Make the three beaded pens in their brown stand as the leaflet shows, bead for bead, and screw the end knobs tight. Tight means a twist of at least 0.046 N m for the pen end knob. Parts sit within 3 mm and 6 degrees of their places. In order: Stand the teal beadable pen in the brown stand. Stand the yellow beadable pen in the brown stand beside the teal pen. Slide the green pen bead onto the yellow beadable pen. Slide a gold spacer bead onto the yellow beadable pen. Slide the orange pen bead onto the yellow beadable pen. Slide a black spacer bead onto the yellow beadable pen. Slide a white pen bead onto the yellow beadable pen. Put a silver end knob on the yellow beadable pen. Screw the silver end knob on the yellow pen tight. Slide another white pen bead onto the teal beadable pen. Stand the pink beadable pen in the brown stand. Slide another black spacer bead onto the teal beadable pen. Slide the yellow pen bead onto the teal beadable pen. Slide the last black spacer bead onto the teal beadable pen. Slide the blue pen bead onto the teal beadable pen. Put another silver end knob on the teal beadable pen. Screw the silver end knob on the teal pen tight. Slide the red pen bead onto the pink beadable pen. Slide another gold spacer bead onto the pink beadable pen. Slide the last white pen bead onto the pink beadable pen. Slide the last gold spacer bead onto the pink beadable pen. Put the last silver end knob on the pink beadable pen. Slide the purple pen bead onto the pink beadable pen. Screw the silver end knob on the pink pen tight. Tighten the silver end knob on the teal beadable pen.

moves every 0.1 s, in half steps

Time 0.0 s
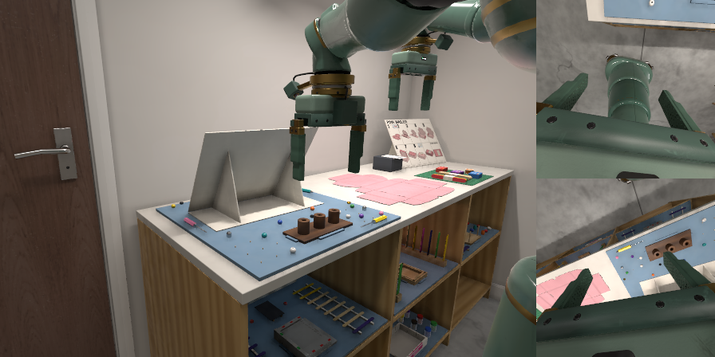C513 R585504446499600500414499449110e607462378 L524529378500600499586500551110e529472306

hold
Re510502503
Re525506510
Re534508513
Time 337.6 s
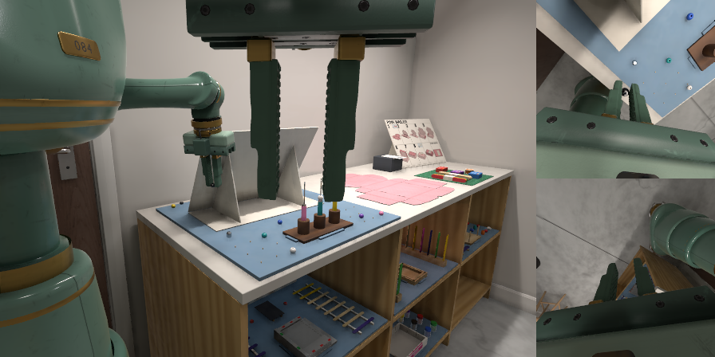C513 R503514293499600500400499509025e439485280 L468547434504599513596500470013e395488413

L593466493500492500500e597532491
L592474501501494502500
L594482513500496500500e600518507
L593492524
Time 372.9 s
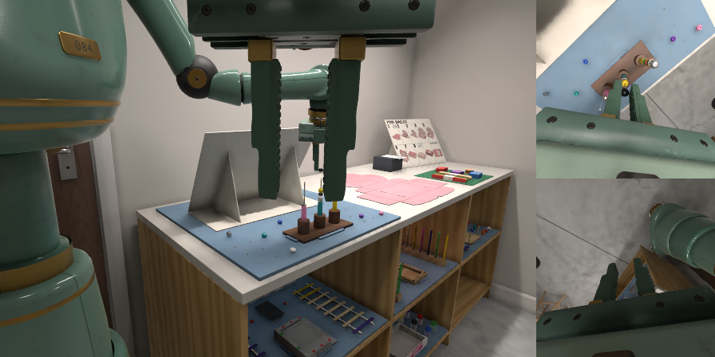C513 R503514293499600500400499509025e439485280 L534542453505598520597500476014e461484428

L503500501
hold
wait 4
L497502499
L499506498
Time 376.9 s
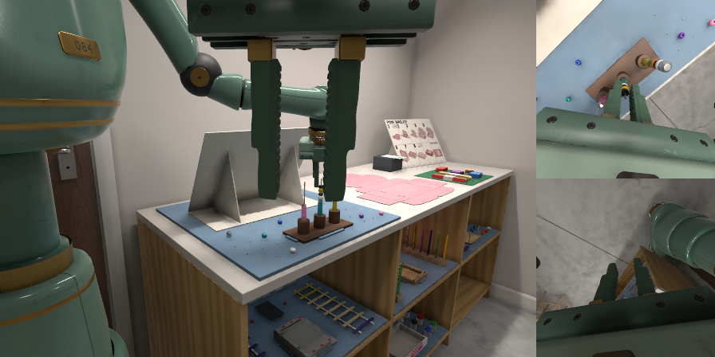C513 R503514293499600500400499509025e439485280 L534553453505598520597500476014e462483429

L498500501500500500513
hold
hold
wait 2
L499494498
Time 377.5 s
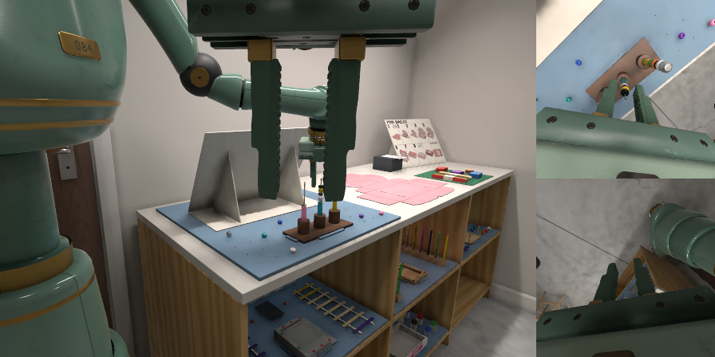C513 R503514293499600500400499509025e439485280 L534553453505598520597500476027e462483429

L499490498
L500484500e496500506
L500476500
L500470500
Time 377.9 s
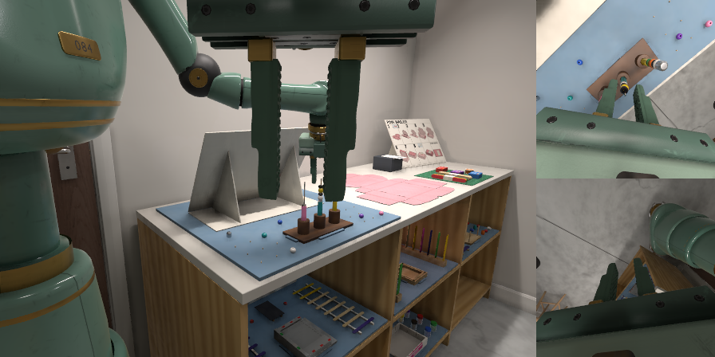C513 R503514293499600500400499509025e439485280 L534550453505598520597500476027e461484429

L496468501498500501500
L486468507496496501500
L474472511494492502503
L459486515491488503500
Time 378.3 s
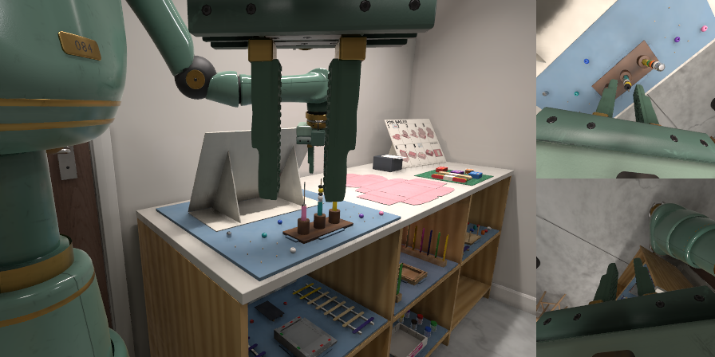C513 R503514293499600500400499509025e439485280 L531543454504598518598500478030e459485429

L447502517488486502497
L439524519491488503500
L435544521492492503497
L437562520494496502500
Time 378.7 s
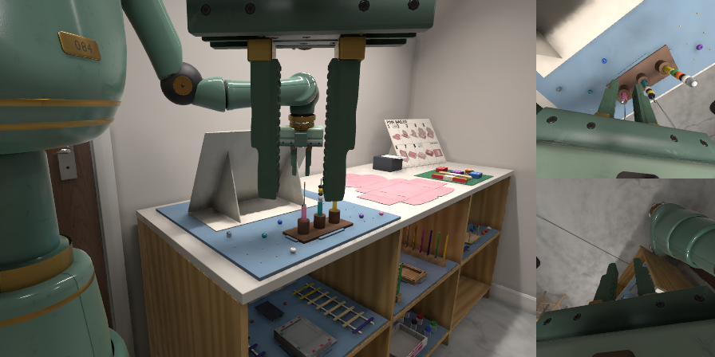C513 R503514293499600500400499509025e439485280 L519548457501599510599500486024e450488430

L443574518e453508523
L454578514
L466574512
L477564506
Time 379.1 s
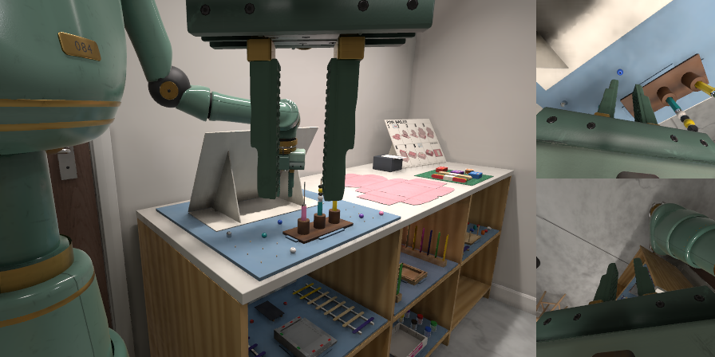C513 R503514293499600500400499509025e439485280 L509564461500600509599501487024e443489434

L488552502502500499503
L494538502
L498526501499500498497
L498518501
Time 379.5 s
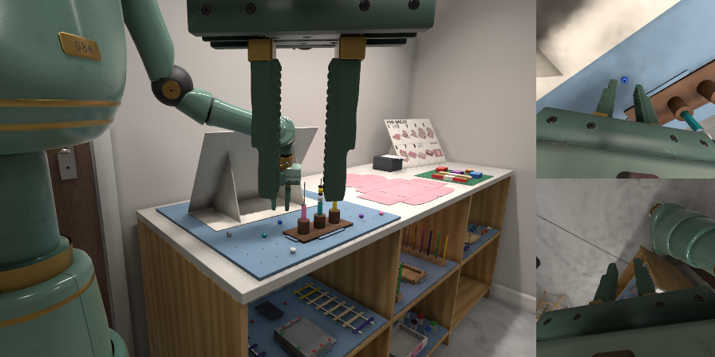C513 R503514293499600500400499509025e439485280 L507573461501600510599501487022e445489434

L498516501500500500500
L498514501
L499514498
L499510498
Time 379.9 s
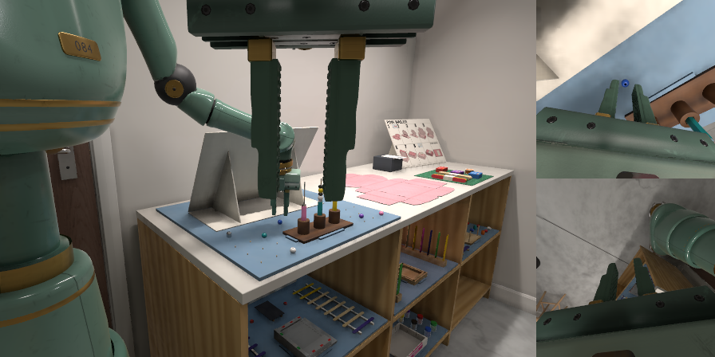C513 R503514293499600500400499509025e439485280 L507577461501600509599501487022e447488434

hold
L500502500
hold
hold
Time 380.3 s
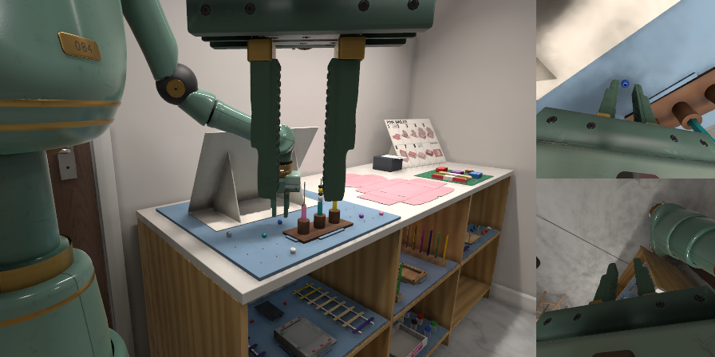C513 R503514293499600500400499509025e439485280 L507578461501600510599501487022e447488434

hold
hold
L500508500
L500520500
L500524500
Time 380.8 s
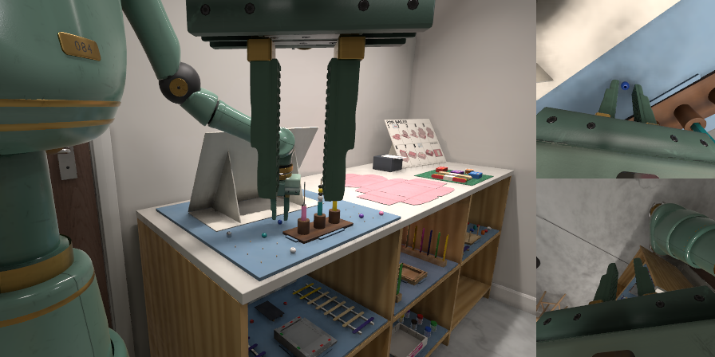C513 R503514293499600500400499509025e439485280 L507581461501600509599501487022e449487434

L498522501
L498512501
hold
hold
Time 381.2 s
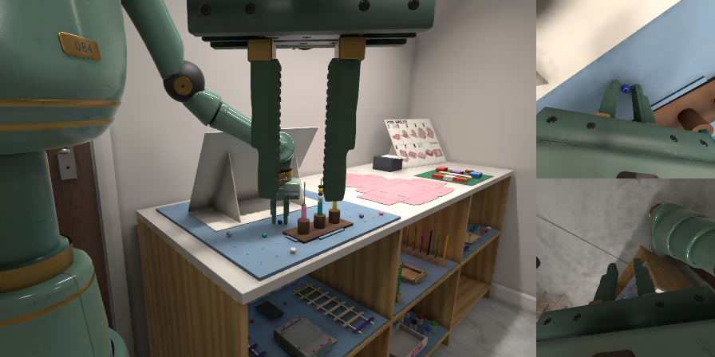C513 R503514293499600500400499509025e439485280 L507583461501600510599501487022e451487434

L500500500500500500497
L500500500500500500497
L500498500500500500497
hold
